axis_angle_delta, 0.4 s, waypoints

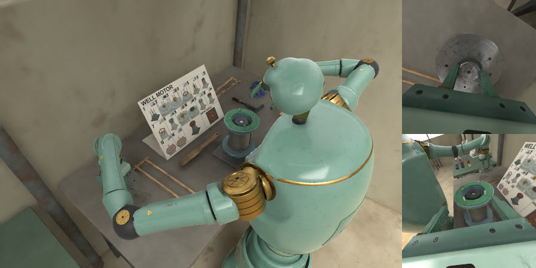R 352 -234 257, 1 95 -31, 100 -1 0, 100. L 542 389 97, 0 1 -100, 95 30 0, 45. Base. Camera -113 577 952, 51 -49 -70, -70 -71 -1

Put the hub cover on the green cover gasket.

right position: -0.1 -0.1 0.0
left position: -6.7 -12.8 8.0; rotation: -0.71 0.48 -0.52 0.3; gripper: 3.6
base: 0.0 0.0 0.0
